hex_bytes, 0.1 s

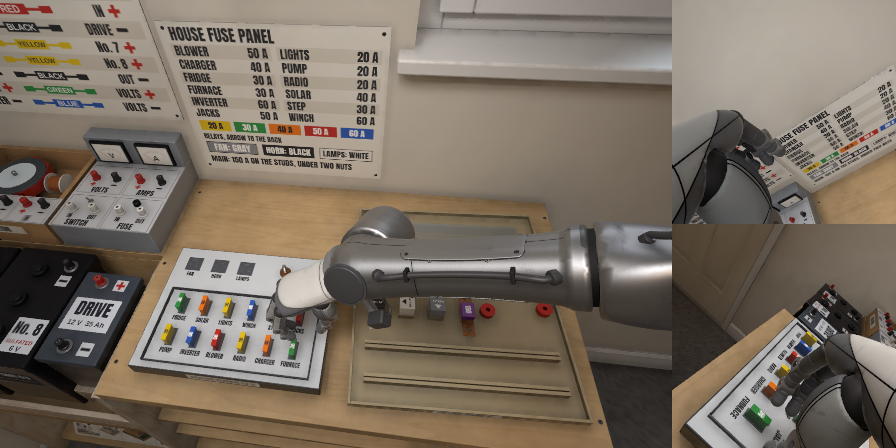R -67 603 293, -1 100 1, -100 -1 -3, 32, tips 15 27 134, 26 75 136, 6 75 136, -11 44 71. L -246 92 437, 0 100 0, -2 0 -100, 104, tips 9 10 133, 25 -112 135, 7 -113 135, -11 -113 131. Base. Camera 711, -2 76 65, 100 3 0

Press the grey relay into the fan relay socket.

7DD78A8078037F175E953800800800800800800800800800800800800800800800800800800000800800800800800800800800800800800800800800800
